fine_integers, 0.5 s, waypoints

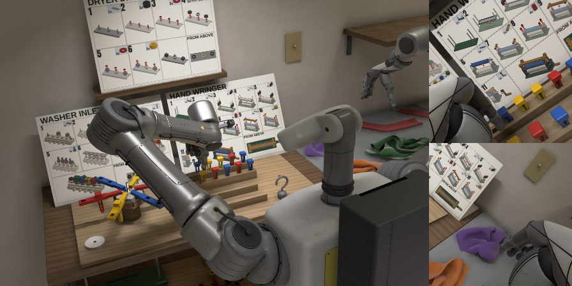R 460 -513 250, 0 0 -100, 100 0 0, 104, tips 9 -10 133, 25 112 135, 7 113 135, -11 113 131. L 651 43 111, 1 0 -100, -99 12 -1, 13, tips 15 -30 135, 17 -72 136, 7 -47 80, -11 -43 71. Base. Camera -627 596 826, 82 -39 -42, -46 -89 -8
45965,-51273,25047,-22199,-22211,21,10370,877,-990,13309,2488,11225,13492,651,11268,13534,-1137,11308,13134,65127,4254,11143,-20803,23490,-52,1328,1511,-2988,13462,1659,-7158,13577,684,-4715,7986,-1071,-4338,7085,0,0,0

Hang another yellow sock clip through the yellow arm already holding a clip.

45980,-51342,25008,-22193,-22202,25,10370,878,-985,13311,2491,11221,13493,654,11266,13535,-1140,11305,13136,65352,4216,8349,-20791,23510,-31,1349,1505,-2995,13464,1640,-7127,13573,681,-4730,7988,-1073,-4385,7104,21,-8,-2
